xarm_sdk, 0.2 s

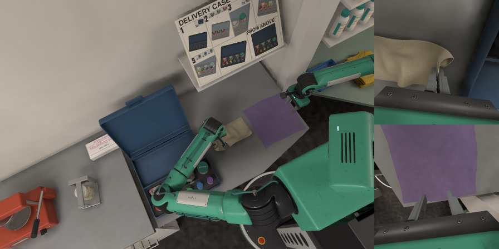R 436 -190 82, 0 14 -99, 100 0 0, 46. L 469 227 33, 1 0 -100, 0 100 0, 4. Base. Camera 55 383 1365, 39 -5 -92, -43 -89 -14
right.set_servo_cartesian([435.7, -190.0, 82.0, 179.8, -7.9, 90.0])
right.set_gripper_position(355)
left.set_servo_cartesian([469.1, 227.3, 33.3, -180.0, 0.8, -180.0])
left.set_gripper_position(29)
base.move(0.0, 0.0, 0.0)

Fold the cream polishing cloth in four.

right.set_servo_cartesian([435.7, -190.0, 81.8, 179.8, -7.9, 90.0])
left.set_servo_cartesian([469.7, 226.1, 47.0, -180.0, 0.8, -180.0])
left.set_gripper_position(48)
base.move(0.0, -0.2, 0.0)
